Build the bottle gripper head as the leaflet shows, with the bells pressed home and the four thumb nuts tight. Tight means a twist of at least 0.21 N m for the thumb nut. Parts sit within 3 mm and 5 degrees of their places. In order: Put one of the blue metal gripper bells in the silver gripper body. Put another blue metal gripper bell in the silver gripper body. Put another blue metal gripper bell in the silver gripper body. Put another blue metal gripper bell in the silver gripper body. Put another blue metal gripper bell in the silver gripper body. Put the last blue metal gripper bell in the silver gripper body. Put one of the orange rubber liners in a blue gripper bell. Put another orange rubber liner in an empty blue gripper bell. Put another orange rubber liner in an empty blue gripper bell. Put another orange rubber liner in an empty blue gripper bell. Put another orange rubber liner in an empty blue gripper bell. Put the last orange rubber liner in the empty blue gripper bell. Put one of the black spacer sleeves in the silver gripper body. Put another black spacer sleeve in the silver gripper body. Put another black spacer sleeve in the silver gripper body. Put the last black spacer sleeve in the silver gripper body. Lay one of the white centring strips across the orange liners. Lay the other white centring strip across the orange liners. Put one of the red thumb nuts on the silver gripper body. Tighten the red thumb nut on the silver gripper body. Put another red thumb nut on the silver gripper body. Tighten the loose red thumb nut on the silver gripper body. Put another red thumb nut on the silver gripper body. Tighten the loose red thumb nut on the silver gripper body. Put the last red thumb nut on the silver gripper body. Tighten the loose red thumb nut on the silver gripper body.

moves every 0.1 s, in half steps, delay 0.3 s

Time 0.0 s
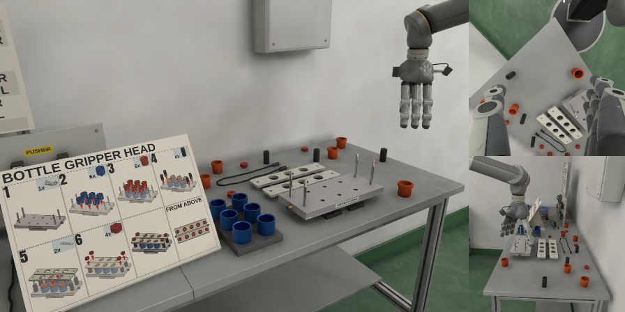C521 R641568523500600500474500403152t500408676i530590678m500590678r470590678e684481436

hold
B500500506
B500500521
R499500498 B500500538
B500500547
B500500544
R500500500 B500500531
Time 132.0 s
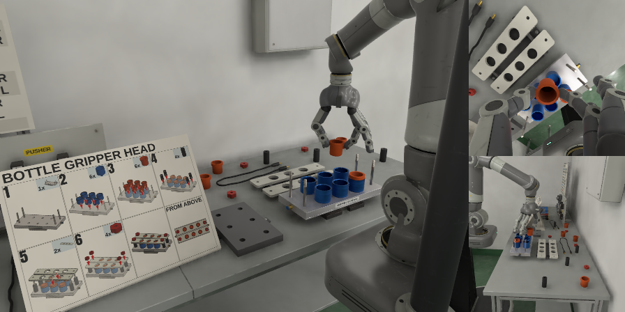C521 R576582496501600501595500469039t500469676i530595676m500531678r470595676e591481403

R493516437
R496520454
R496524472
R501524486498500499500
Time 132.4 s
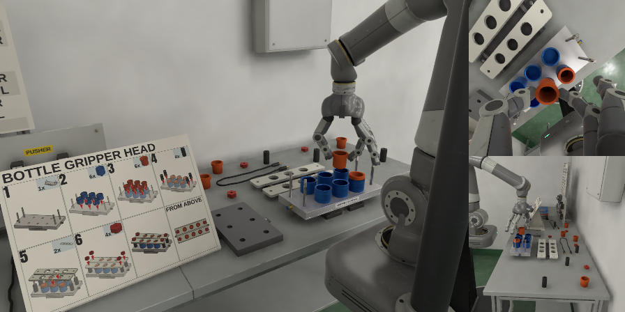C521 R574585478502600501595499469039t500469676i530595676m500531678r470595676e597482390

R502520494
R501516498
R500510500
R500506500
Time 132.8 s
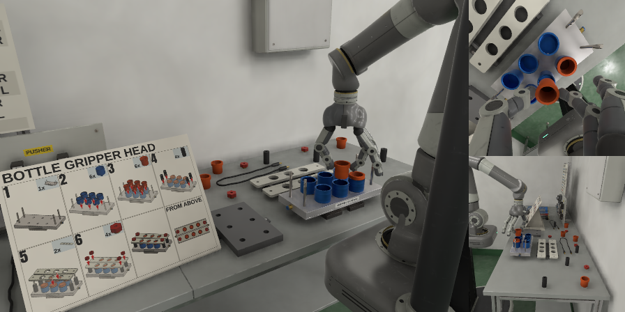C521 R574590475502600500595498469039t500469676i530595676m500531678r470595676e597482388

hold
hold
hold
hold
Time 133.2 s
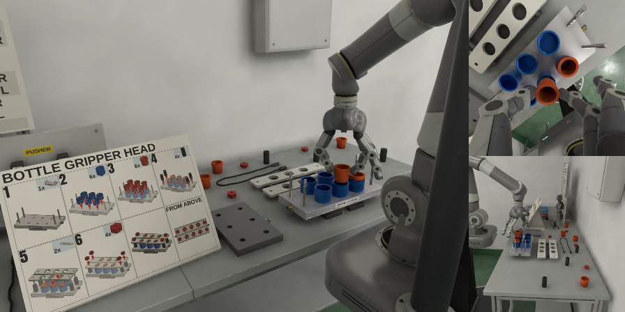C521 R574591475502600500595498469039t500469676i530595676m500531678r470595676e597482389

R500502500
R500504500499500502500
R500506500
R502508501
R502510501
R499510502
R499508502
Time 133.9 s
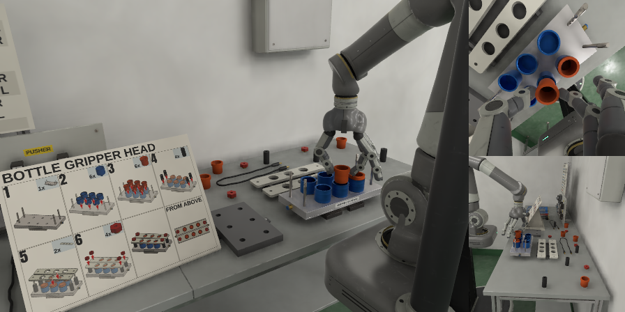C521 R574592475501600499595498469039t500469676i530595676m500531678r470595676e597482389

R500506500
R503504500
hold
hold
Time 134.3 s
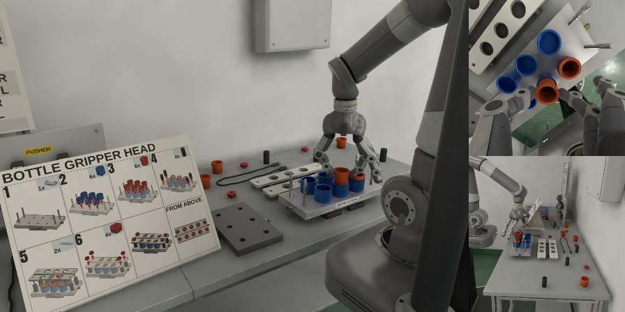C521 R574594476502600499595498469039t500468676i530595676m500530678r470595676e596482391

hold
R498504499
R498508499
R498510499
